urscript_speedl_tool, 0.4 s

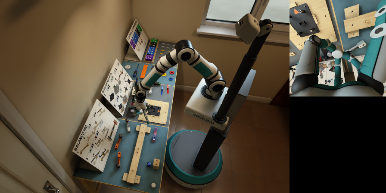R -19 1249 918, 0 100 1, -98 0 -17, 20, tips 0 -21 132, 112 -36 130, 11 14 132, -9 14 132, -111 -36 130. Base. Camera 1378, 1 76 65, 100 -1 0

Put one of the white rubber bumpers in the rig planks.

speedl(in_tool([0.199, 0.018, 0.053, 0.00, -0.01, -0.07]), a=5)
rq_move(246)
set_thumb([0.000, 0.000, 0.000])
set_index([0.000, 0.000, 0.000])
set_middle([0.000, 0.000, 0.000])
set_ring([0.000, 0.000, 0.000])
set_little([0.000, 0.000, 0.000])
set_base([0.000, 0.000, 0.000])
